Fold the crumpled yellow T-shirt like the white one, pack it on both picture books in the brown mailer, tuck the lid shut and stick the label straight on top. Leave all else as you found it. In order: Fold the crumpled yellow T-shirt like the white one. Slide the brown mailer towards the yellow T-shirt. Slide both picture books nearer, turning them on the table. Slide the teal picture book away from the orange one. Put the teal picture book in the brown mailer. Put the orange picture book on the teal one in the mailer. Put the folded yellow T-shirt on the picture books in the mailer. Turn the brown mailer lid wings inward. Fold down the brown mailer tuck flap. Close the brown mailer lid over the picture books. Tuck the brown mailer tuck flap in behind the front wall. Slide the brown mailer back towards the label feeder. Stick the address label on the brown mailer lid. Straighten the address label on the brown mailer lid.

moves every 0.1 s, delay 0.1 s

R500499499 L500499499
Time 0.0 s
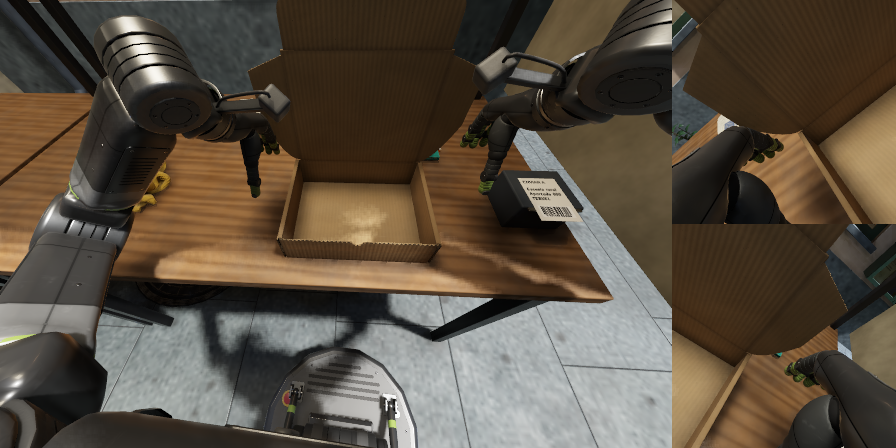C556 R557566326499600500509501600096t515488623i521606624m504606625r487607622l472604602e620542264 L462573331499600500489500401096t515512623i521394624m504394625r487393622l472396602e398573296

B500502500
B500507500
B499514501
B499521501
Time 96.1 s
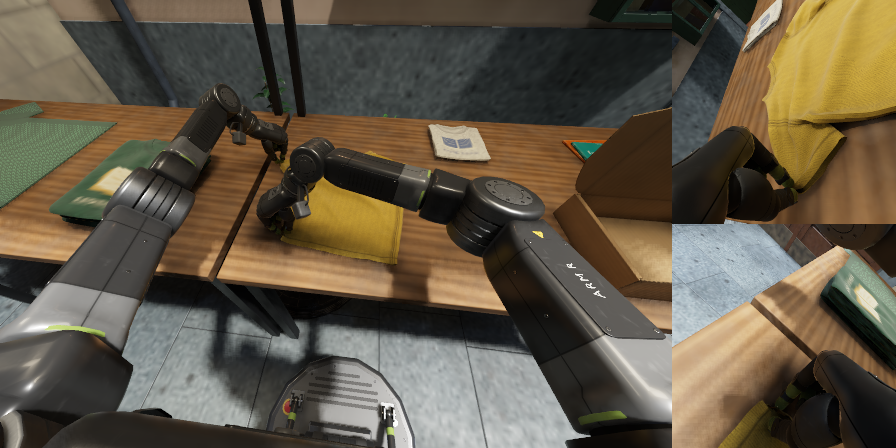C553 R462615332504600499400504498001t515535625i516558627m507543574r490540566l478539559e555566301 L451612399494599513407500463000t514461625i516447626m506455563r490457556l478458551e422568310

Rt500506499i502491498
Rt500504499i501494498
Rt500508498i501492498
Rt501512496i502488496m500500497r500500497l501500497
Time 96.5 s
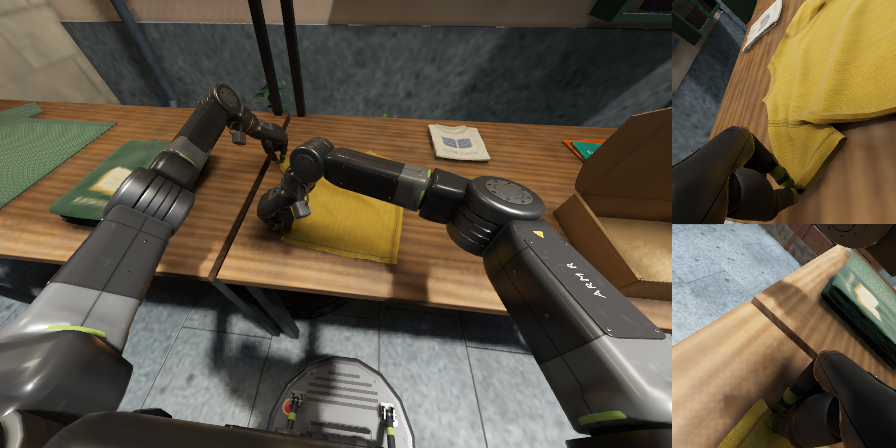C553 R462615332504600499400504498000t515537625i517552626m507543574r490540566l478539559e555566301 L451612399494599513407500463000t514461625i516447626m506455563r490457556l478458551e422568310

Rt501514496i502488496
Rm500500497r500500497
Rm500500497r500500497l501501498
Rm500500497r500500497l501501498
Rm500500497l500500498
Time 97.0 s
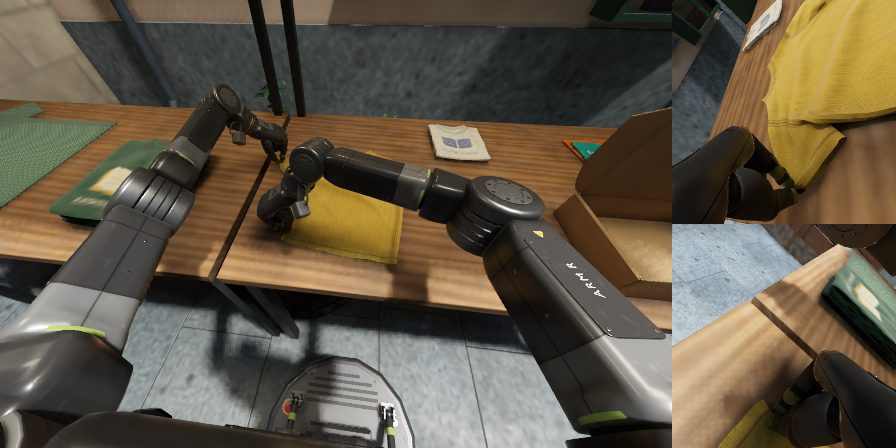C553 R462615332505600499400505498000t515537625i517552626m507543570r490540562l479539556e554566301 L451612399494599513407500463000t514461625i516447626m506455563r490457556l478458551e422568310

Rm500500497r500500497l500500498
Rm500500497l500500498
Rm500500497r500501497l500501498
Rm500500497l500501498
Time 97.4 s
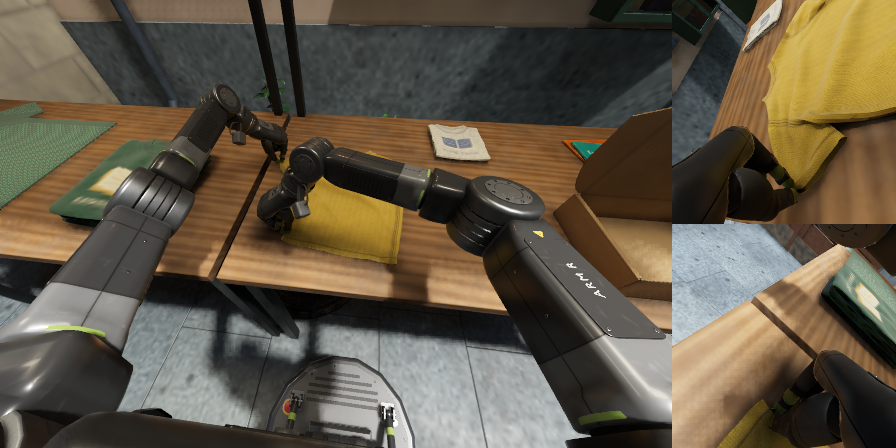C553 R462615332505600499400505498000t515537625i516552626m507544566r490540559l479540554e554566301 L451612399494599513407500463000t514461625i516447626m506455563r490457556l478458551e422568310

Rt501516494i503485494m500501498
Rt501519492i503481492r499501499l500501499
Rt501520492m500501499l500501499
Ri501481492r500501499
Rr500502499
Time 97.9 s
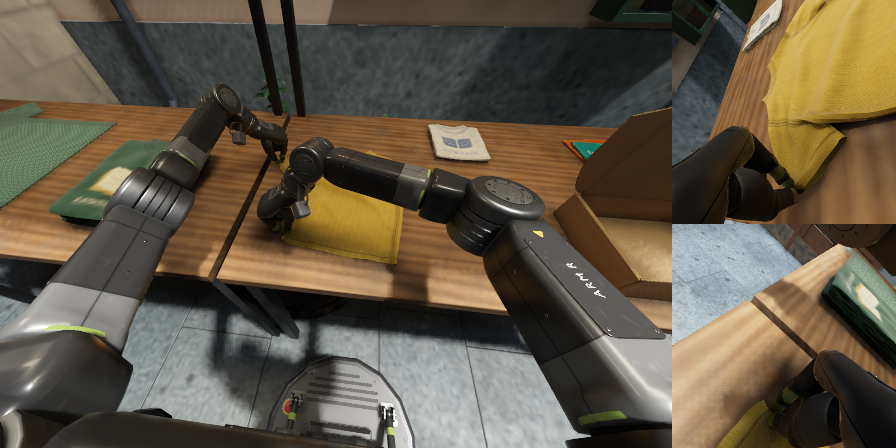C553 R462615332505600499400505498000t516538625i519551626m507544563r490541557l478542551e554566301 L451612399494599513407500463000t514461625i516447626m506455563r490457556l478458551e422568310

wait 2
Rt501521493i502481492
hold
R501500498500500501500
R501497498500501501500t501522492
R500494496500502502500i502480491
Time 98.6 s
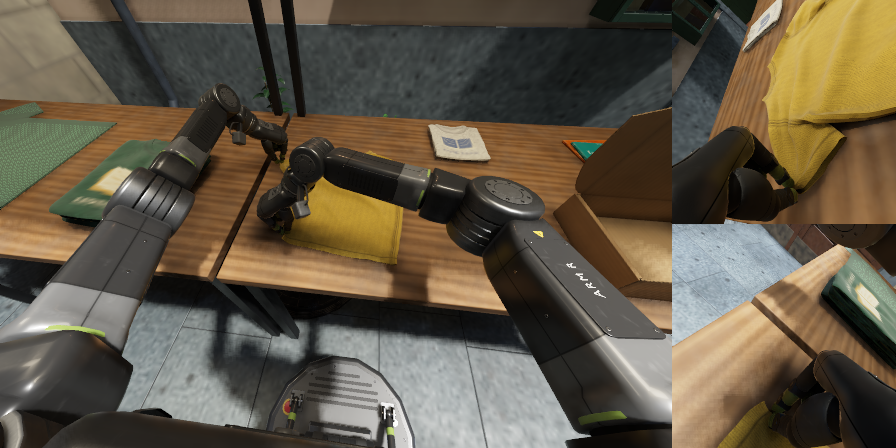C553 R462615332504600499400504498000t516537625i518551625m507545563r490543556l478542551e555566301 L451612399494599513407500463000t514461625i516447626m506455563r490457556l478458551e422568310

R499491494500503503500
R499491491500504503500
R499493490500504502500
R499496490
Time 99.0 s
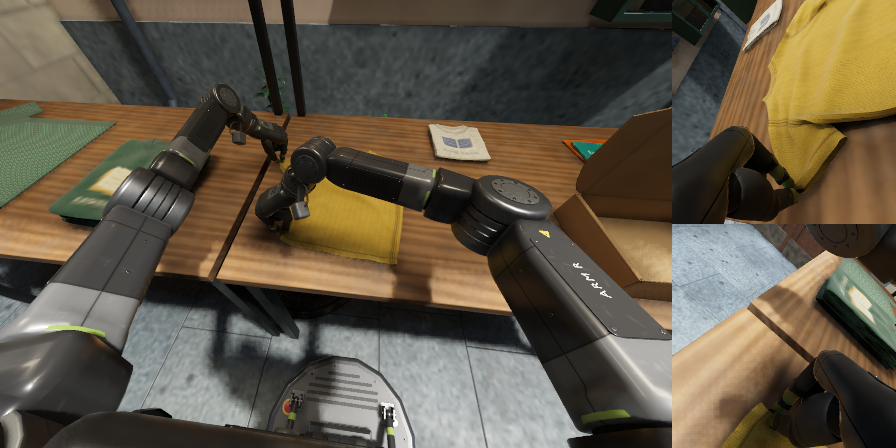C553 R462613330501600499400501501000t515538625i517551626m507545563r490543556l478542551e557566301 L451612399494599513407500463000t514461625i516447626m506455563r490457556l478458551e422568310

R498498491500502500500
R499499493
hold
hold
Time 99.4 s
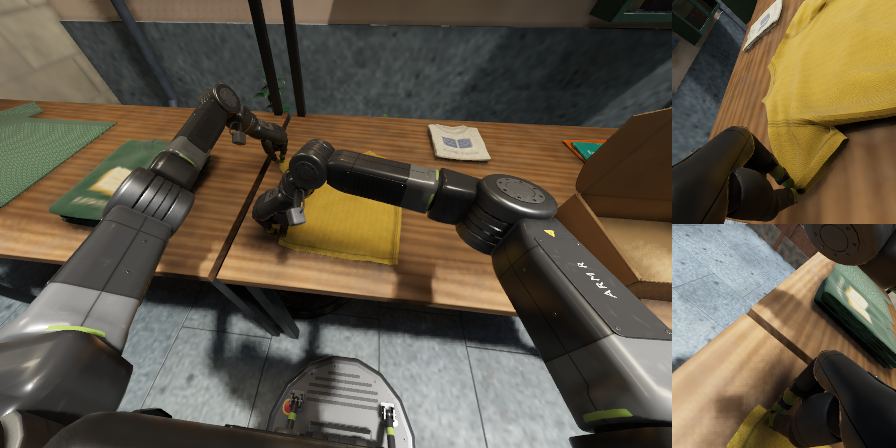C553 R461612327501600499400501504000t515538625i517551626m507545563r490543556l478542551e558565301 L451612399494599513407500463000t514461625i516447626m506455563r490457556l478458551e422568310

hold
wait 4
R501496499 L502493499
R502493499500500501500 L504486498501501500500
R504489499 L509477497501501501500
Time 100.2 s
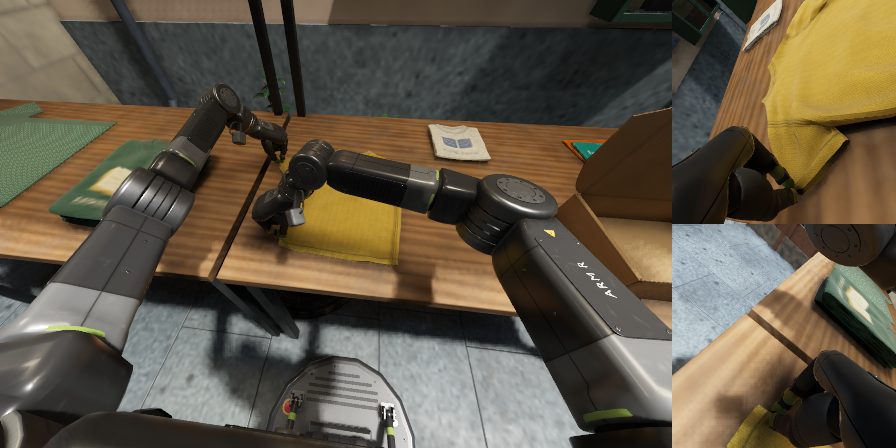C553 R461612327501600499400501504000t515538625i517551626m507545563r490543556l478542551e558565301 L451612399494599513407500463000t514461625i516447626m506455563r490457556l478458551e422568310

R505488498501500502500 L512472496501501501500
R506488498501500502500 L515470497502501501500
R507490498500500503500 L517474496502502501500e503488502
R508491498500500503500 L520476495502502502500e503489502
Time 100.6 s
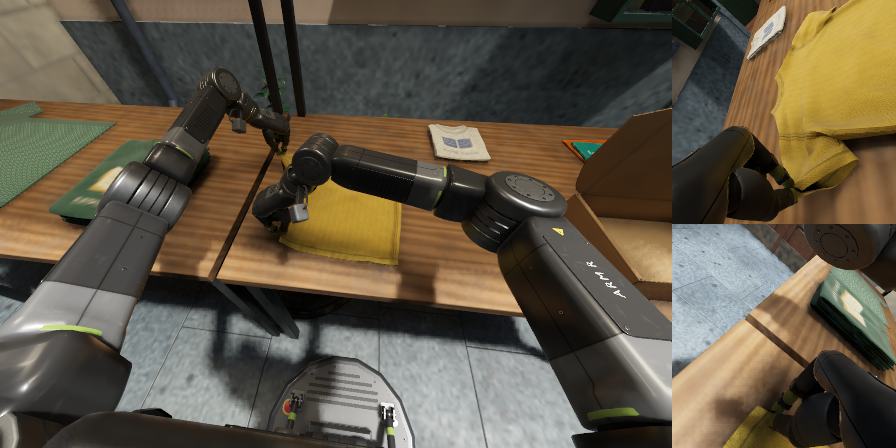C553 R462608327499600499400499504000t515538625i517551626m507545563r490543556l478542551e561564301 L454603398494599515407499464000t514461625i516447626m506455563r490457556l478458551e421566310

R510491498500500503500 L523477494502502502500
R511492497500500503500 L526480493502503502500
R512492497500500504500 L529482494503503502500
R513493497500500504500 L531486493503503503500
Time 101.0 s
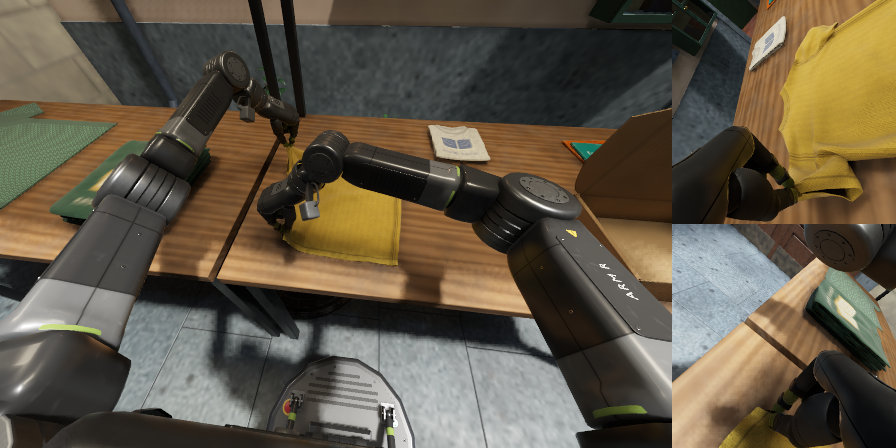C553 R465606326495600499400495504000t515538625i517551626m507545563r490543556l478542551e565564301 L462595397492598518406498467000t514461625i516447626m506455563r490457556l478458551e422563311

R514494497500500504500e518501497 L531490493503503503500
R514496496500500504500 L531493492503503502500
R513498496500500504500 L531496493503503502500
R513499497501500505500 L531499493503503502500
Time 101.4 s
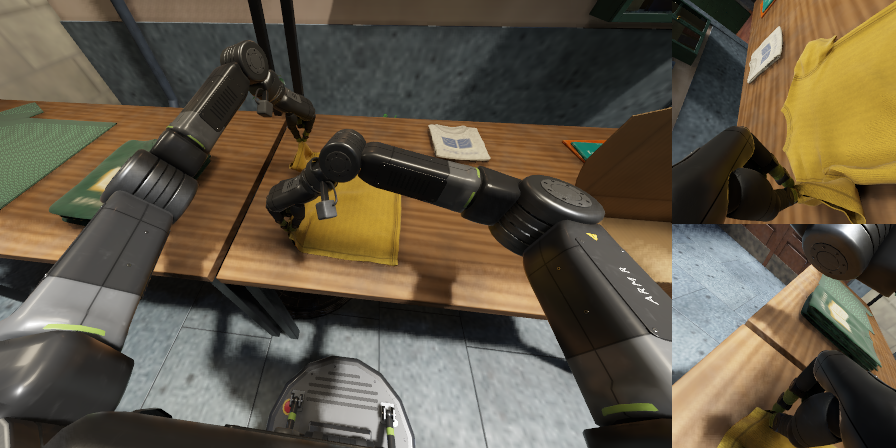C553 R470603325490599499401490504000t515538625i517551626m507545563r490543556l478542551e571565299 L473591395489597522405496470000t514461625i516447626m506455563r490457556l478458551e426562312

R513500497501500505500 L531500494503503503500
R515500497500500505500 L531501494504503503500
R514499497500500504500 L532499494504503503500
R514499497500500504500 L531498494504503503500
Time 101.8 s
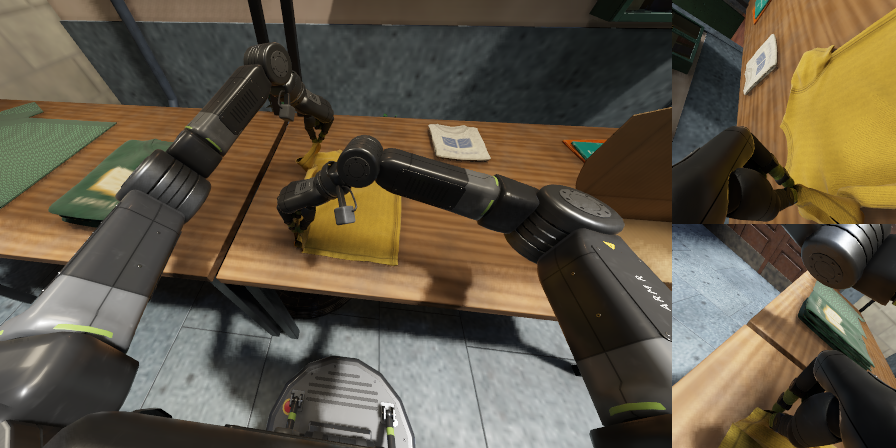C553 R474603325484599500401484504000t515538625i517551626m507545563r490543556l478542551e578568297 L485591393487596526404494474000t514460625i516447626m506455563r490457556l478458551e431563313

R513500497500500504500 L531498494503503502500e518495502
R513500497500500504500 L530500493503503502500
R512500497500500504500 L530502493503503502500
R513501497500500504500 L530506493503503503500
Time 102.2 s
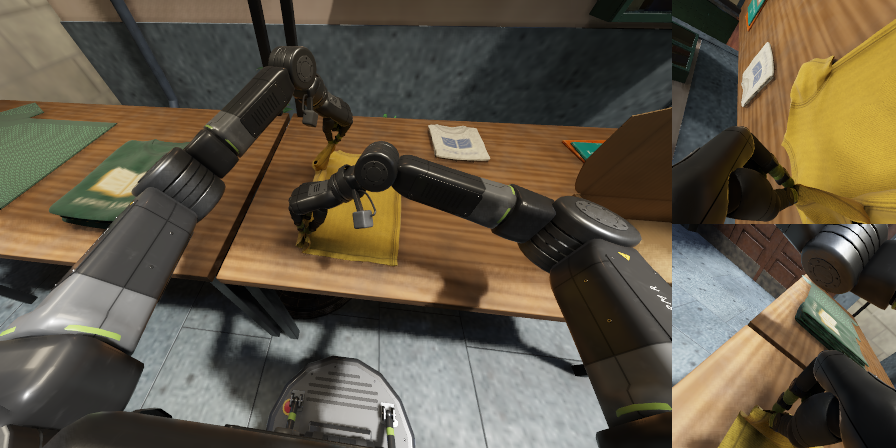C553 R479604324479598500402479504000t515538625i517551626m507545563r490543556l478542551e584571294 L496591392485594531403492477000t514460625i516447626m506455563r490457556l478458551e436562314

R513503497500500504500 L531510494503503502500
R513505498501500504500 L530513494503503502500
R511505498501500504500 L527515493503503502500
R509506497500500504500 L523517493503503502500
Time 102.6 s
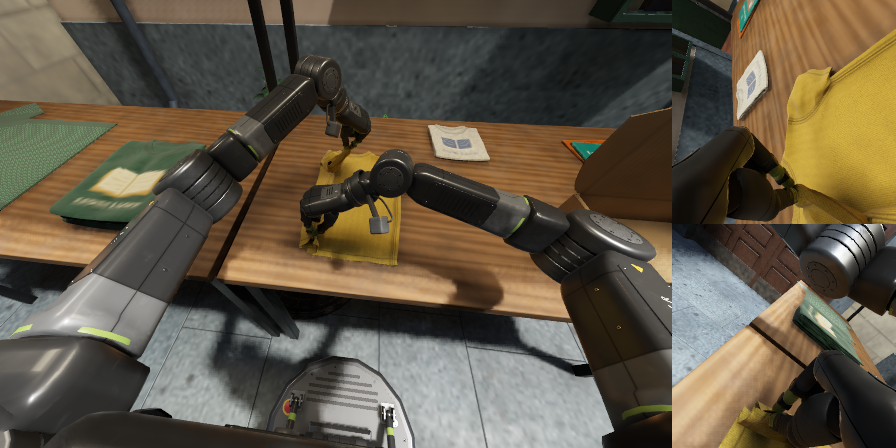C553 R483605324474596500404474504000t515538625i517551626m507545563r490543556l478542551e589574291 L507595390483592535402489481000t514460625i516447626m506455563r490457556l478458551e443563314

R509507497500500503500 L520519494503502502500
R508509498500500503500 L517521496502502502500
R507509499 L515523497502501501500
R505510499500500502500 L512524498502501501500
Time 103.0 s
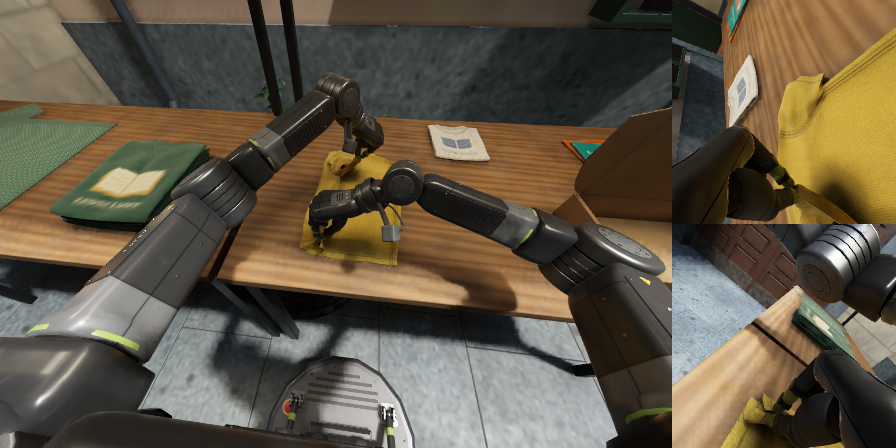C553 R487608323469595501405469504000t515538625i517551626m507545563r490543556l478542551e593578287 L515602389481590538402487483000t514460625i516447626m506455563r490457556l478458551e449566313

R503508499 L509522498
R501507498500500501500 L506516498501501501500
R501504498 L503511498
R500502498 L501506498
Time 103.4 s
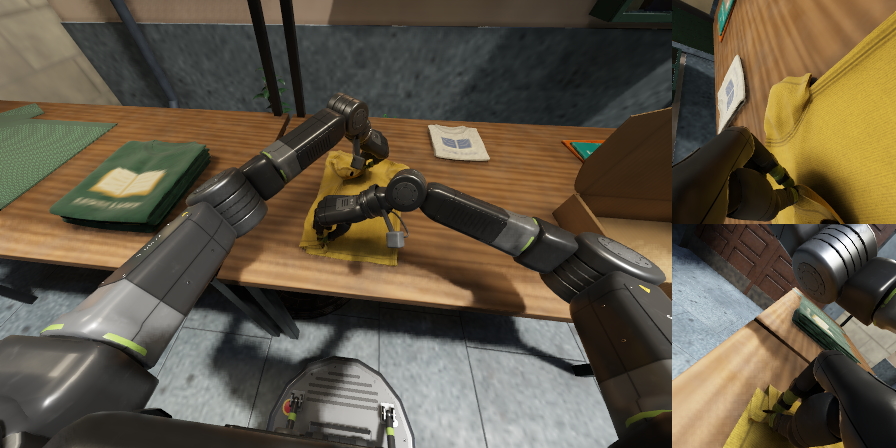C553 R488611323467594501406467504000t515538625i517551626m507545563r490543556l478542551e594581285 L519610388481590540402486484000t514460625i516447626m506455563r490457556l478458551e452570312

hold
hold
hold
hold
hold
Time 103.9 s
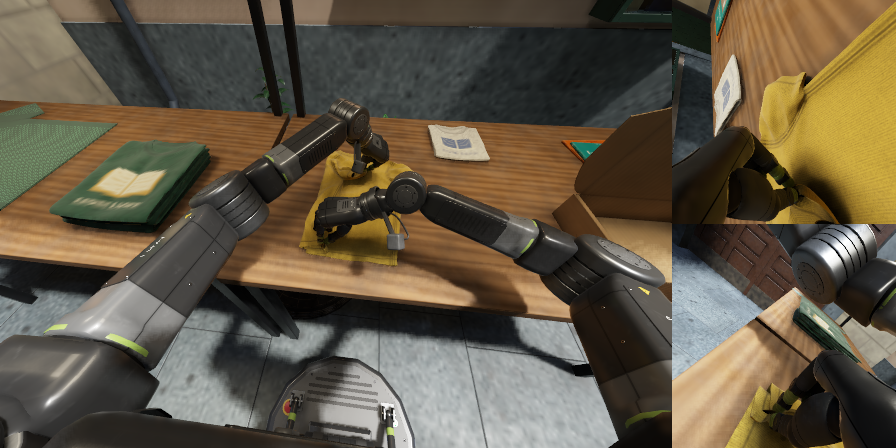C553 R488612323467594501406467504000t515538625i517551626m507545563r490543556l478542551e594581285 L520612388481589540402486484000t514460625i516447626m506455563r490457556l478458551e452571312

Rt502519493i503483493m500500501r500500501 Lt502483493i503518493m500500501r500500501
Rt501507497i500496498m500499505r500498503l500499501 Lt501495497i501506497m500501505r500501504l501501503
Rt501494499i499513501m500501507r500499505l500499504 Lt501508499i498490500m500500506r500502508l501502507
Rt500489499i498517500m500499509r500498505l501498505 Lt499512499i496484500m500502508r500502505l500502505
Rt501487500i499516499m500499507r500499504 Lt500514500i497485499m500500507
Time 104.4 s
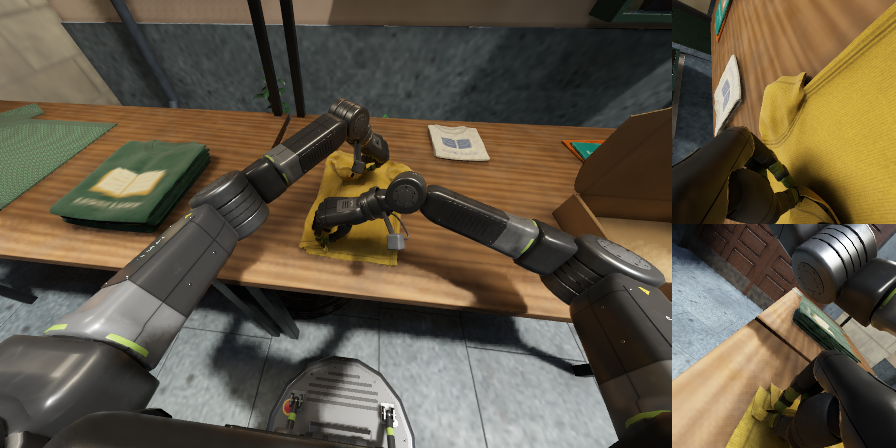C553 R488612323467594501406467504000t515536624i516556626m507545568r490542560l478541553e594581285 L520612388481589540402486484000t515463624i516444626m506456568r490459561l479460556e452571312

Rt500492500i499508499r500500502l500499502 Lt500509500i499493499m500501504r500500502l500500502
Ri500502500r500500502l500500502 Lt500503500m500500502
Ri500499500r500500502 Li500501500m500500501r500500502
Rr500500502 Lr500500502l500500501
Ri500499500r500500502l500500502
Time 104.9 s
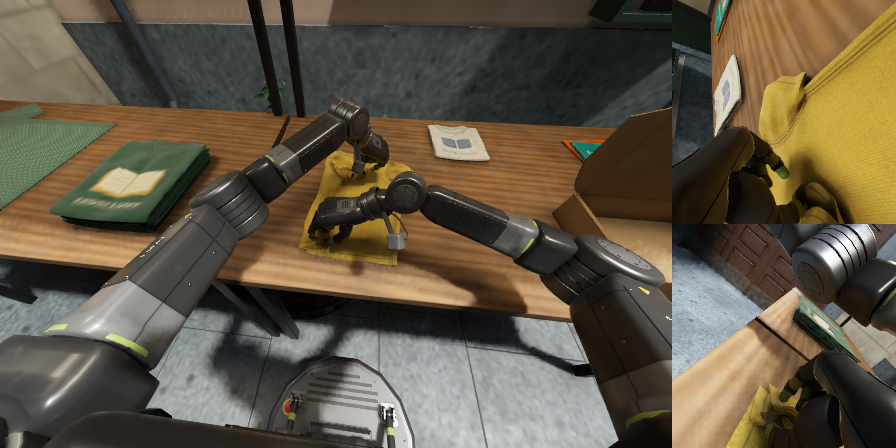C553 R488612323467594501406467504014t515526624i515567625m507543574r490541564l478540557e594581285 L520612388481589540402486484014t515474624i515433625m507457574r490459564l479460558e452571312

Rt500501500 Lr500500502
Ll501501501
Rr500499501l501500501
R500498499l501499501 L499497499
R500489499 L500489499500500499500
R501479500500500499500e502485505 L500479498500500497500
R503470500500501497500 L500471498501500496500
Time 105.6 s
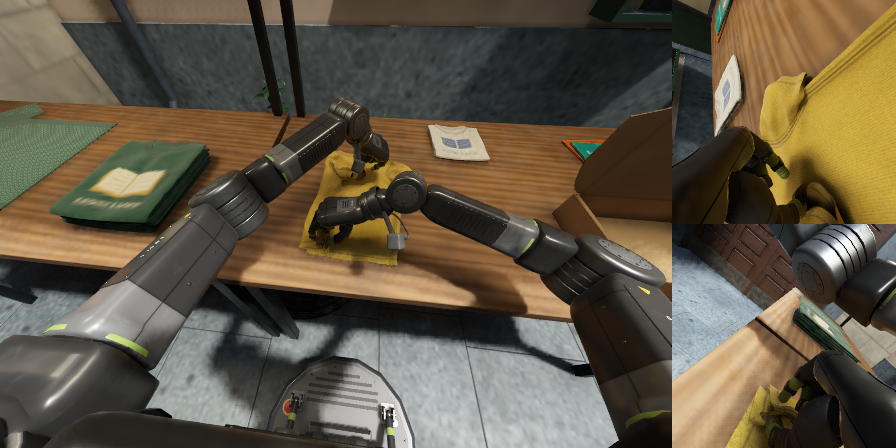C553 R488611323467594501406467504013t515527624i515567625m507543574r490540566l479539560e594581285 L520611388481590540402486484013t515473624i515433625m507457574r490460566l479461560e452571312

R507469500501502496500 L499470498501500495500e492488504
R512472499501505495500 L499475499e494489503
R519477500502508495500 L498482499499500497500
R528481503502509495500 L498488498499500498500
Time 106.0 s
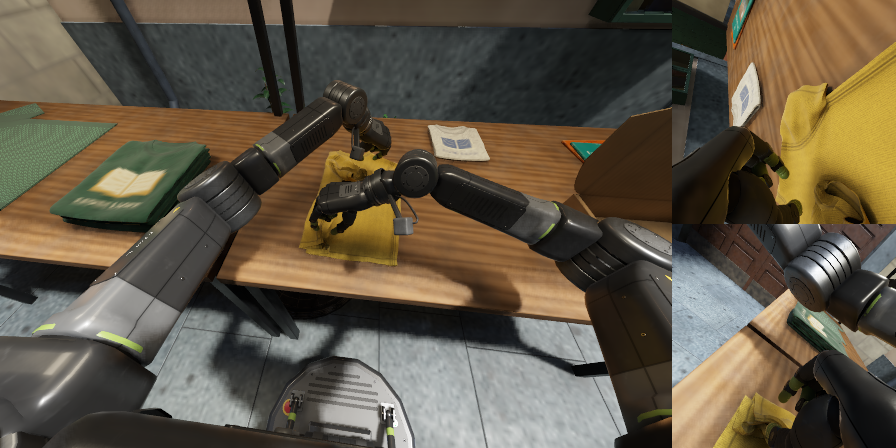C553 R491601323471596502405471507013t515527624i515567625m507543574r490540566l479539560e597572287 L520601388486590541402491484013t515473624i515433625m507457574r490460566l479461560e449567313

R536484506502509496500 L496490498499500498500
R544486510502509496500 L496493498499500498500
R548488512502510495500 L495493498499500498500
R552489515502510495500e526486478 L495494498499500498500
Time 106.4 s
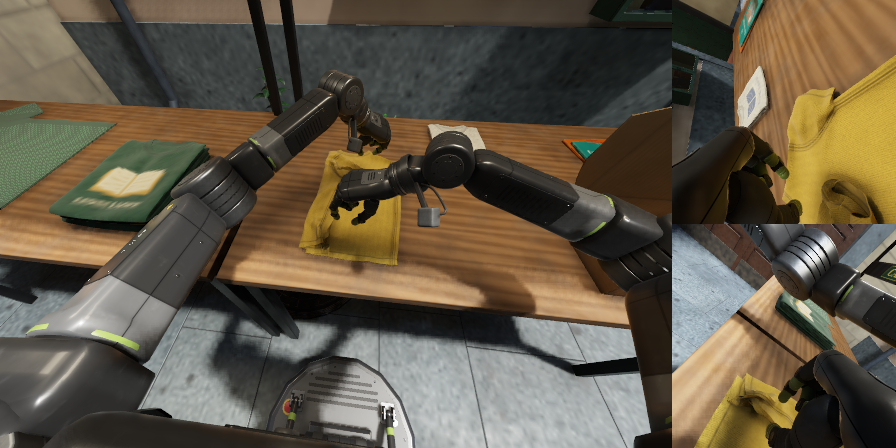C553 R504594325477597508404476517013t515527624i515567625m507543574r490540566l479539560e606566282 L519597388488591540401494484013t515473624i515433625m507457574r490460566l479461560e448566313

R552490516501509495500e524487478 L495494497499500498500
R552491518502509495500e521489479 L495495497499500497500
R551491519502509495500e517491481 L495494497
R549492521502510495500 L494494497500500498500
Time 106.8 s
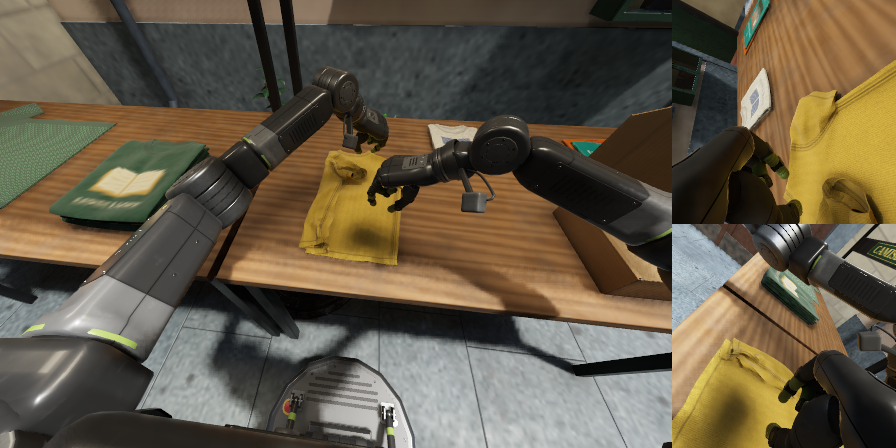C553 R524591332484598513406481529013t515527624i515567625m507543574r490540566l479539560e615562273 L518596387491592539401496485013t515473624i515433625m507457574r490460566l479461560e445566313

R546493522502510495500 L494492497500500498500
R541496523501510495500 L494492497499500498500
R534497525501510495500 L495491497499500498500
R529499527500511495500 L495490497499500499500
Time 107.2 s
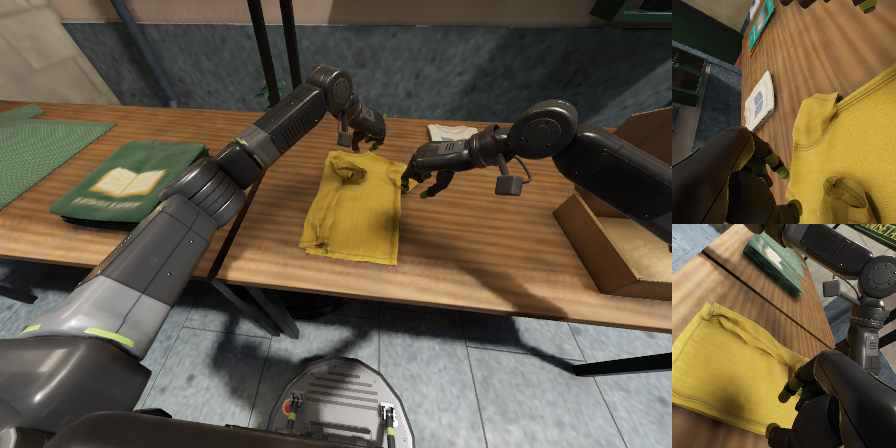C553 R543589341492598516410486540013t515527624i515567625m507543574r490540566l479539560e620559268 L516594386493592538401499485013t515473624i515433625m507457574r490460566l479461560e442566313

R526501531500512494500 L494489496499500499500
R524504534500512494500 L494488495498500500500
R523506537500512494500e488494516 L494487494
R522507540500512494500 L494486493499500500500
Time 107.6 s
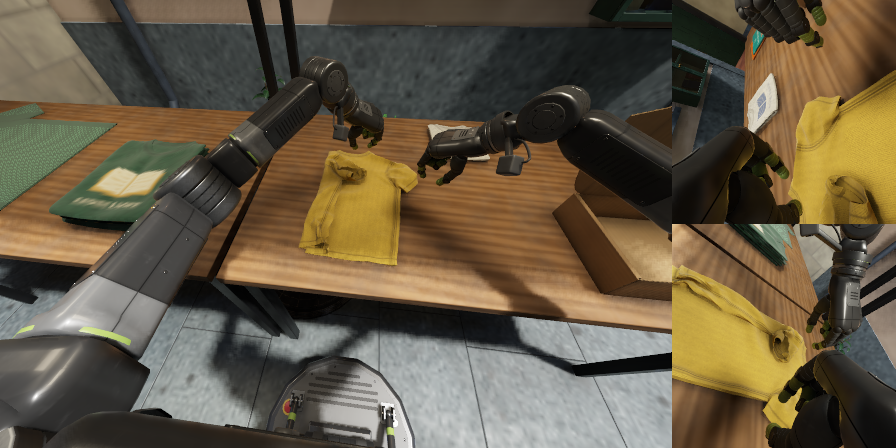C553 R554590352501599516416492553013t515527624i515567625m507543574r490540566l479539560e618558270 L515590385494593537401500485013t515473624i515433625m507457574r490460566l479461560e441565314

R522506542500512494500 L494486493499500499500
R518507539499511495500 L494487493
R514507535500510495500 L494488494499500500500
R510506527500507496500 L495490495
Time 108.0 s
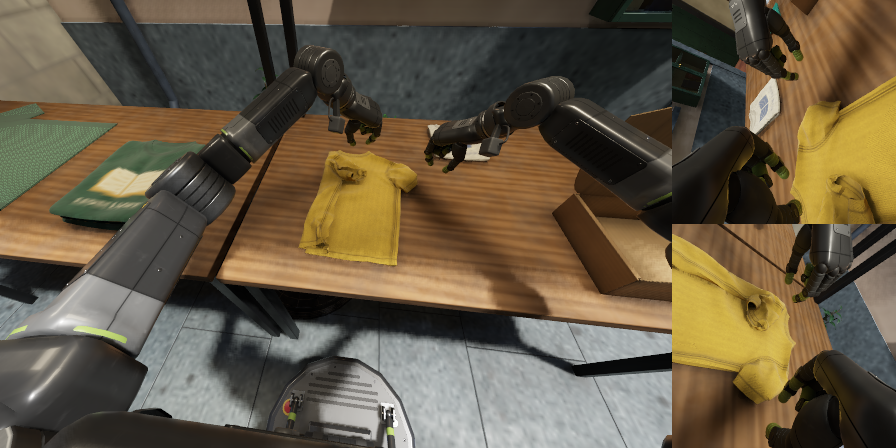C553 R563593368510598514425498566013t515527624i515567625m507543574r490540566l479539560e612557277 L513586383494593535401500485013t515473624i515433625m507457574r490460566l479461560e439564314

R507504520501505497500 L496493496499500500500
R503501510
hold
hold
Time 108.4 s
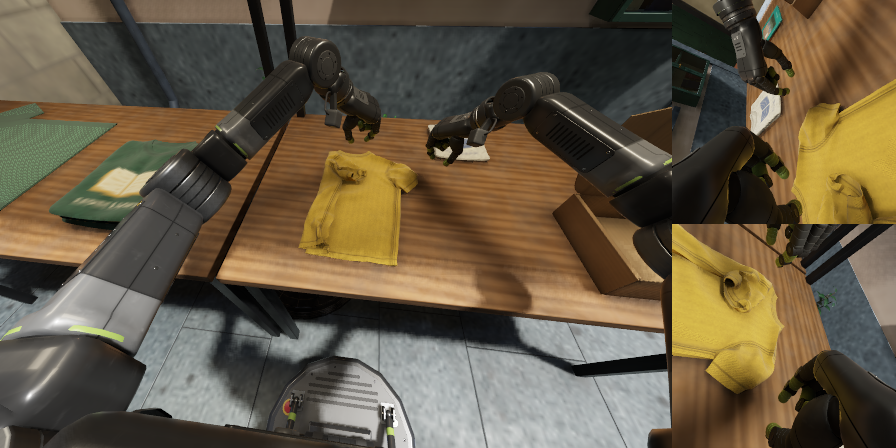C553 R566595376515598513430501571013t515527624i515567625m507543574r490540566l479539560e607557282 L512583381494594534401500485013t515473624i515433625m507457574r490460566l479461560e438563314

R499499499
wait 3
R497498499 L498499499
hold
hold
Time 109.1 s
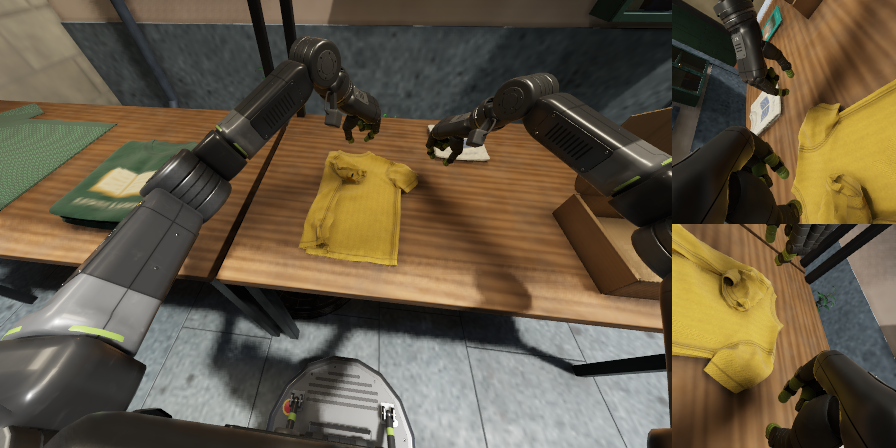C553 R566595376515598514430501571013t515527624i515567625m507543574r490540566l479539560e606557282 L512583381494594534401500485013t515473624i515433625m507457574r490460566l479461560e438563314

hold
R498499499t500498500i500502500 L501499491499501500500t500502500i500498500
R498500499 L504500483498502500500
R496502499500499501500 L507502471496503500500
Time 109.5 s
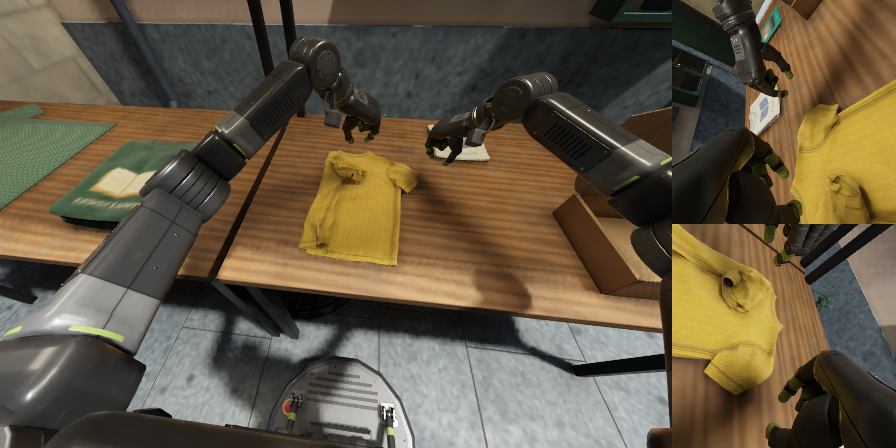C553 R566595377515598514430501571014t515526624i515568625m507543574r490540566l479539560e606557282 L512583380495594534401500485015t515474624i515432625m507457574r490460566l479461560e437563314

R495503498500498501500 L509504464494504499500
R495503498500497501500 L510505460494505499500
R495503499501497501500 L510507461493506499500
R494504499501497501500 L510508460493506500500
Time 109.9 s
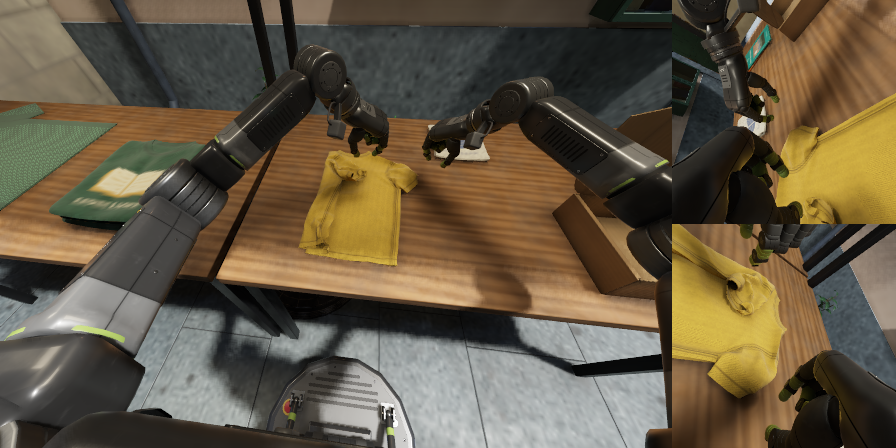C553 R564597376513598514428500569016t515525624i515569625m507543574r490540566l479539560e606558283 L516585367497596528400500491016t515475624i515431625m507456574r490460566l479461560e435567313

R494505499500497501500 L510509460493505500500
R494505499500497501500 L510510459493505500500e497510498
R494504499 L510511459493505499500
R493504499501498501500 L509511460493506500500
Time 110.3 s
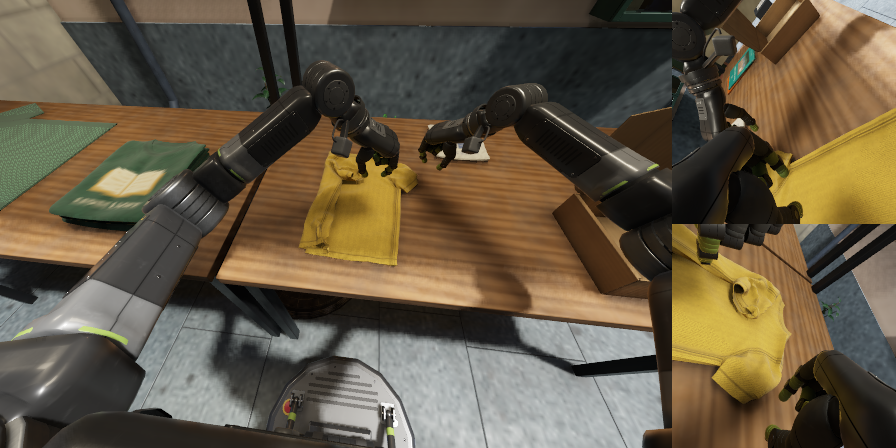C553 R562599376511598515425499566016t515525624i515569625m507543574r490540566l479539560e605559283 L520589352499598519400499498016t515475624i515431625m507456574r490460566l479461560e434571312

R493504499500498501500e498501501 L509510460494505500500
R492505499500498501500e497501502 L510510458495505501500
R492505499500498501500 L511511454495505501500
R491505498500498501500 L511512452495505502500
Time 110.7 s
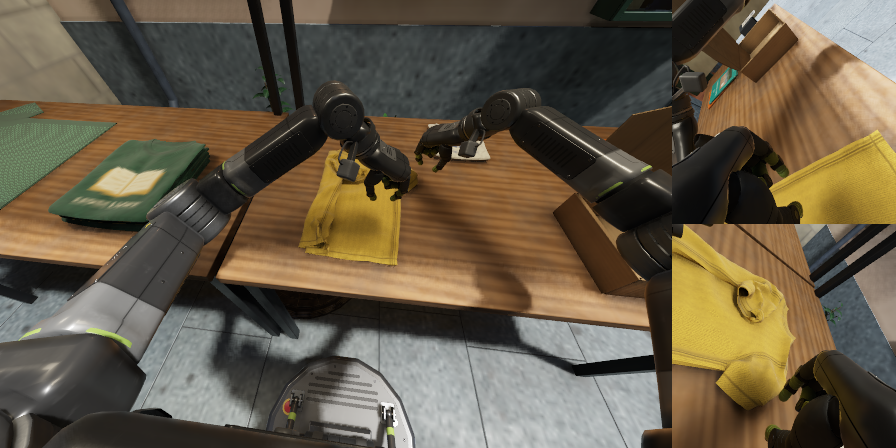C553 R560601376510598515424498564016t515525624i515569625m507543574r490540566l479539560e605560283 L524593336499599512400499505016t515475624i515431625m507456574r490460566l479461560e433575311

R492506498500498501500 L511515453495505502500
R492508498500498501500 L510517457495505502500
R493509499500498501500 L509520462495505501500
R494511499 L506522472495504501500
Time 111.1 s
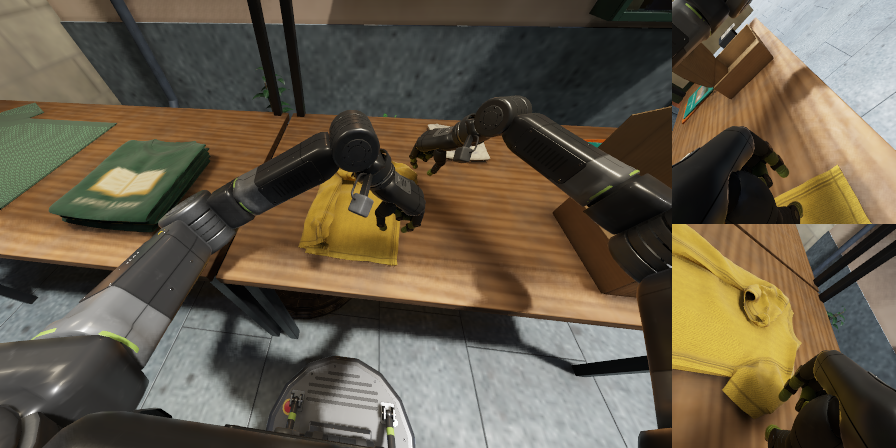C553 R557604376508599515422497562016t515525624i515569625m507543574r490540566l479539560e604562284 L528600319497600506401497511016t515475624i515431625m507456574r490460566l479461560e436580309

R494512499500499500500 L504524481495504501500
R495518499500499500500 L501526490
R496522500 L500527495
R498522500 L499525498
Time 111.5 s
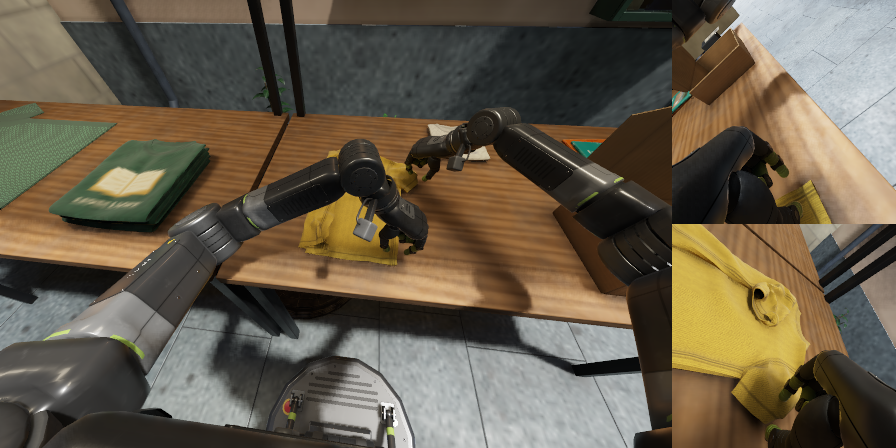C553 R555610376507599515421496561016t515525624i515569625m507543574r490540566l479539560e603564284 L530609312496600501401496516016t515475624i515431625m507456574r490460566l479461560e437586307

R498517499 L500519499
R498508499 L499510499
R499503499
R499502499 L499501500
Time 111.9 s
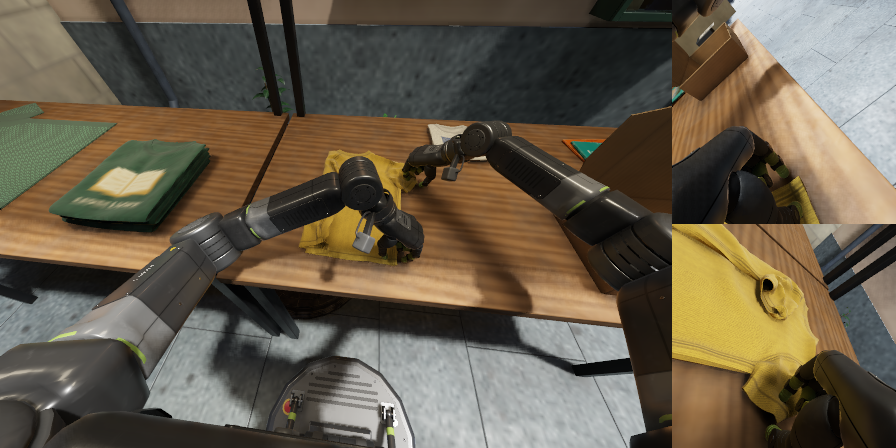C553 R555615376507599516421496561016t515525624i515569625m507543574r490540566l479539560e602568284 L530616312497600501401496516016t515475624i515431625m507456574r490460566l479461560e436590305

L499501500
hold
Rt500504500i499496500 Lt500495500i500504500
hold
Ri500495500 L499502500
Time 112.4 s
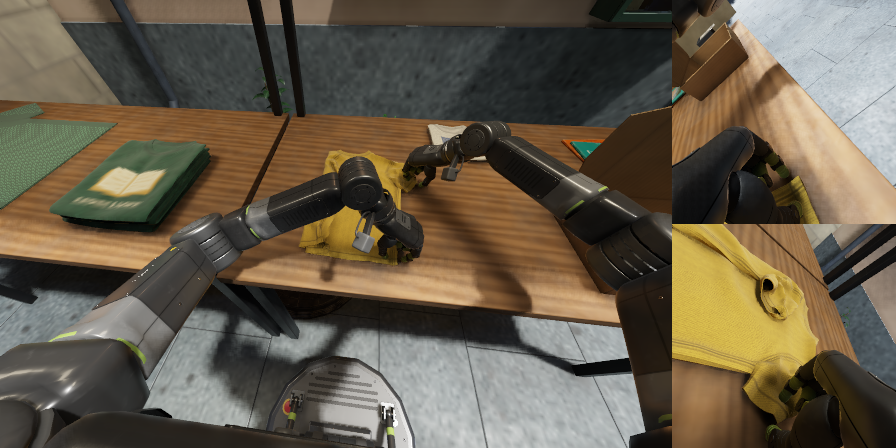C553 R555615377507599516421496561015t515525624i515568625m507543574r490540566l479539560e602568285 L530616312497600501401497516014t515474624i515432625m507456574r490460566l479461560e436590305

Rt501505500i501494500 L498502500t500496500i500505500
Li500505500
Rt501504500i501494500 Lt500497500i500505500
Rt501504500i501494500 Lt500496500i501507499
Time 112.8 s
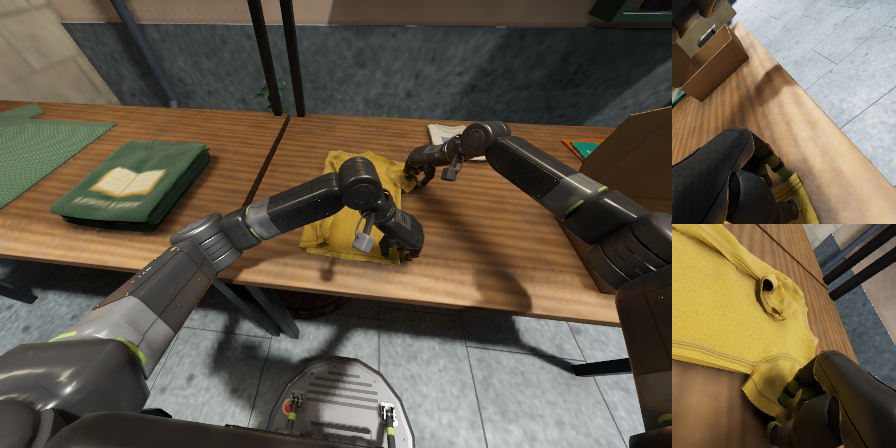C553 R555615377507598516421496561009t515529624i515563626m507543574r490540566l479539560e602568285 L531616312497600501401497516009t515469624i515434626m507457574r490460566l479461560e436590305

Rt500504500i501493500 Li501507499
Rt500504500i501492499 Lt500496500i501507499
Rt500504500i501491499 Lt500496500
Rt500504500i501492499 Lt500496500i500505500
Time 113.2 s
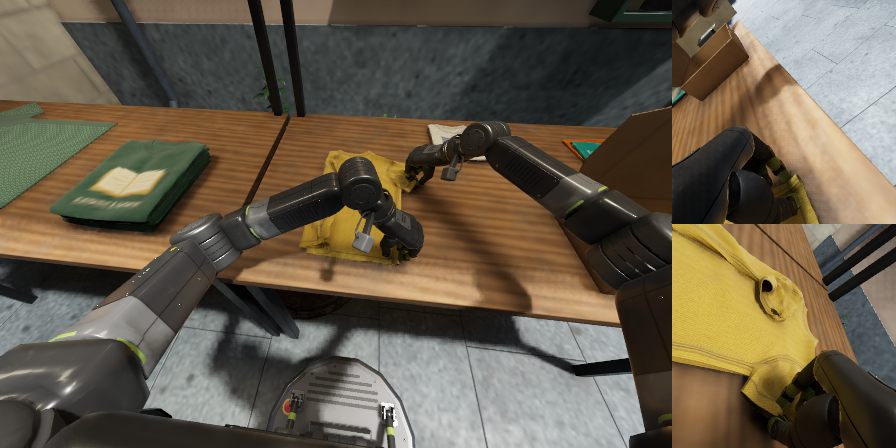C553 R555615377507598516421495561001t515534624i516558626m507543574r490540566l479539560e602568284 L530616312497600501401497516003t515466624i516439625m507457574r490460566l479461560e436590305

Rt500504500i501493499 Lt500495500
Rt500504500i501498499 Lt500495500i500504500
Rt500505500i500499499 Lt500494500i501506500
Rt500506500 Lt500493499
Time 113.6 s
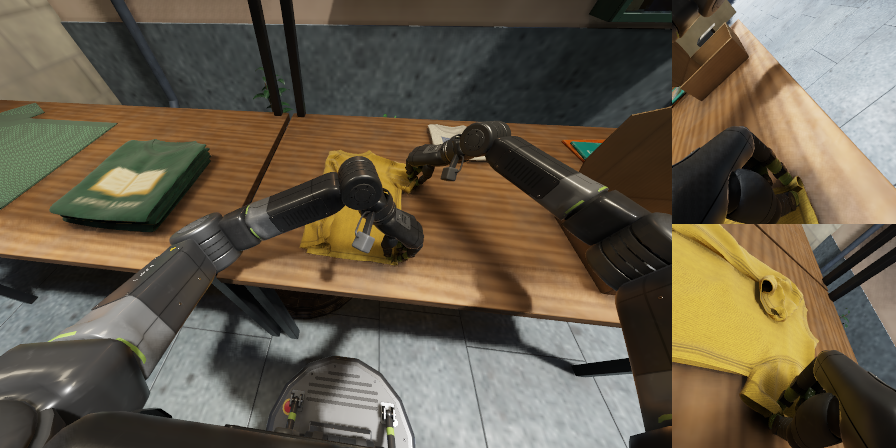C553 R555615377507598516421495561000t515537625i516555626m507543574r490540566l479539560e602568284 L530616312497600501401497516000t515464625i516442626m507457574r490460566l479461560e436590305

Rt500506500 Lt500492499i501507499
Rt500507499 Lt500492499i501508498
Rt500507499 Li501508498
Rt500505498i501495498 Lt501498499i501506499
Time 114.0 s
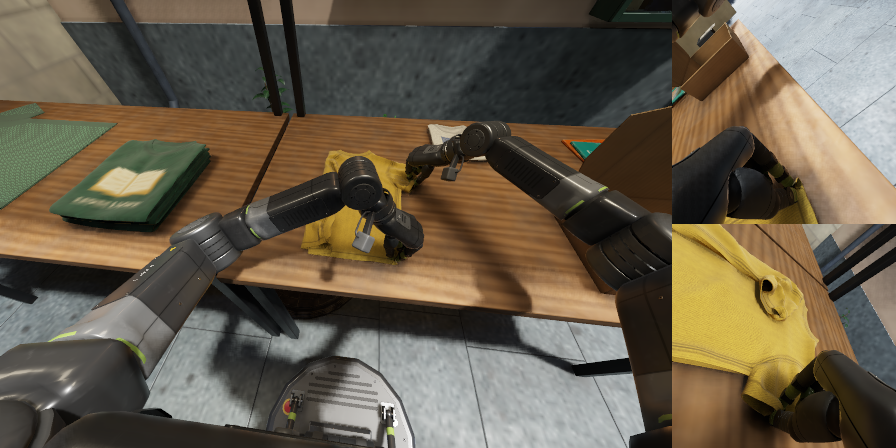C553 R555615377507598516421495561000t515541625i516557626m507543574r490540566l479539560e602568285 L530616313497600501401497516000t514460626i516445627m507457574r490460566l479461560e436590305

Rt501509497i502490497m500500498r500501498l500501498 Lt501493497i501509497r500500499l500500499
Rt501514494i503485495m500500497r500500497l501500497 Lt502487495i503514495m500500497r500500497l500500498
Rt502519492i504480492m500500497 Lt502480493i503519493l500500497
Ri503480492m500500497r500500497l501500497 Lt503478492i504519492m500500497r500500497l501500497
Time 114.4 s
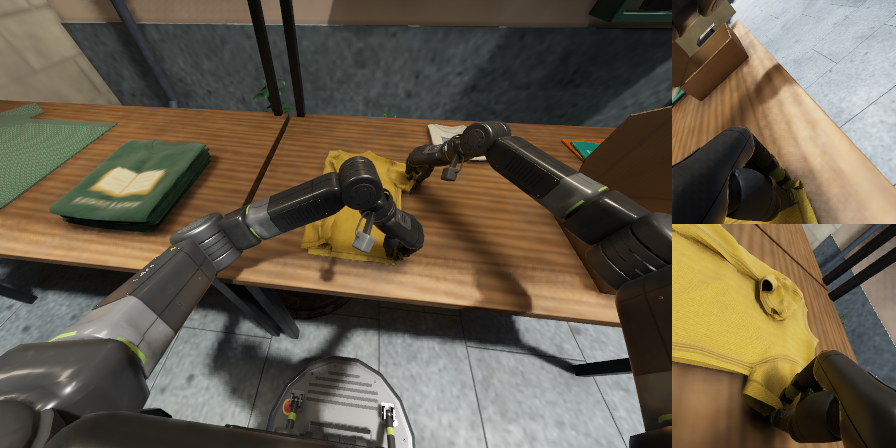C553 R555615377507598516421495561000t516541625i517556626m507543572r490540564l479539558e602568284 L530616313497600501401497516000t515461625i517448626m507456573r490460565l479461558e436590305

Rm500500497r500500497 Lt502477492i502520492m500500497r500500497
Rt502517493i494485493m500500497l500500497 Lm500500497l501499497
Ri493490495m500500497r500500497l500500498 Lm500500497r500500497
Rm500500497l500500498 Lt506477492m500500497l500500498
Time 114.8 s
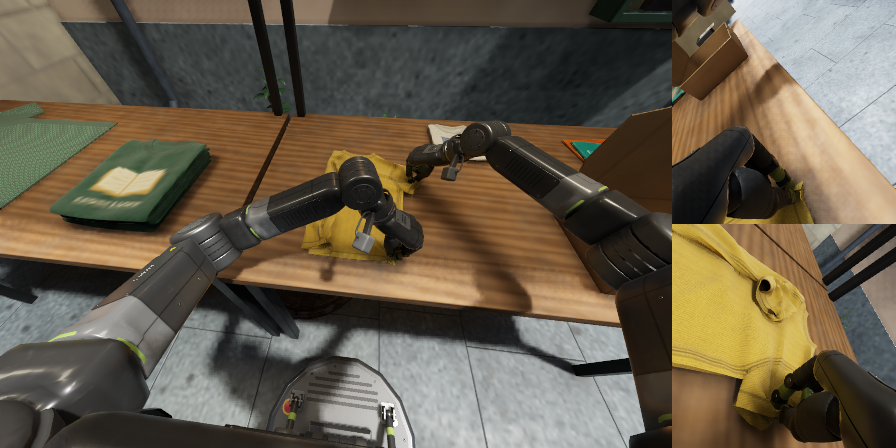C553 R555615377507598516421495561000t510550622i524547624m507543569r490540561l479539555e602568285 L530616312497600501401496516000t510459625i517450625m507456569r491460561l480461555e436590305

Rt507510496i497489495m500500497r500501497l500501498 Lm500500497r499500497l500500498
R501501499m500500497l500501498 Lt508479493m500500497l500500498
R501498500500499500500m500500497 L500500500m500500497r500499497l500499498
R501495500500498500500r499501498l500501499 L500498500500500499500i503514493r500499498
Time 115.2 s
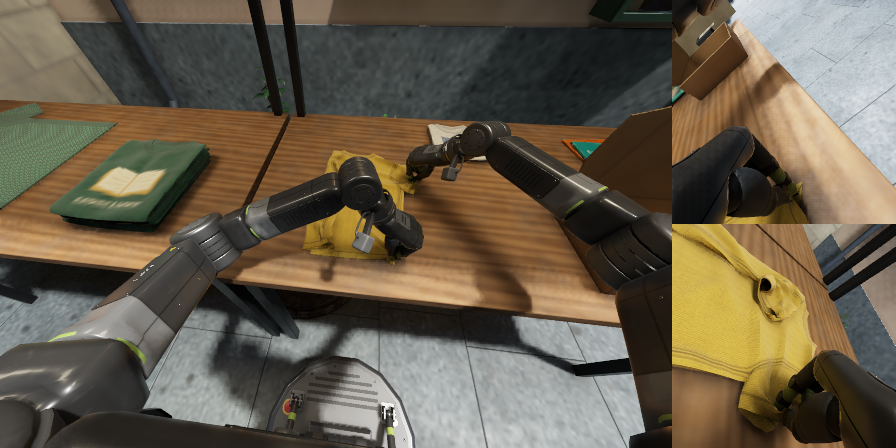C553 R555615377507598516421496561000t507549621i520548624m506544566r491541558l479540552e602568284 L530616312497600501401496516000t508457624i518454624m507456566r490460558l479460553e436590305

R502490501500497500500m500500497l500501499 L499495499m500499498l500499499
R502485502500497500500m500501498 L499492499500500498500m500499498r499499499l500499499
R502484502500497500500r500502499l500501499 L498490498500500498500
R501487502500497500500m500500499 L498491498500500498500r500498499l500499499
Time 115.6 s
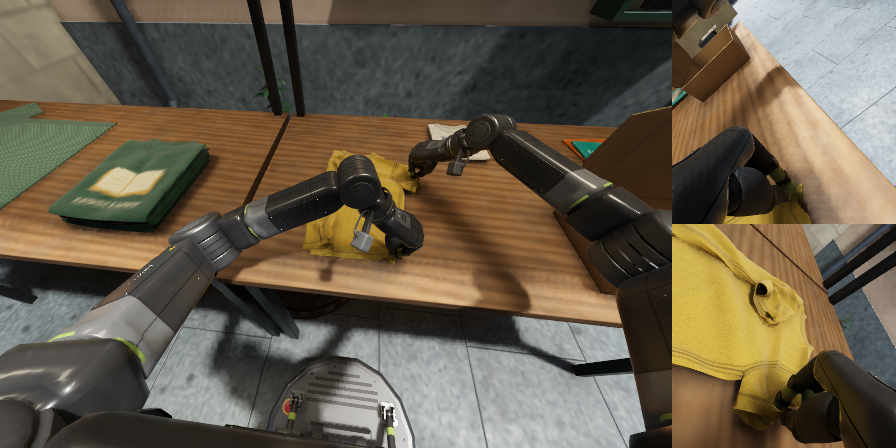C553 R555612377506599516419496558000t507549621i521547624m506545563r490541556l478541551e602567284 L530614312498600501401498516000t508455624i518454624m506455564r490459557l478459551e436590305

R501490502500497499500 L498493498
R501492501 L499495499500500499500
hold
hold
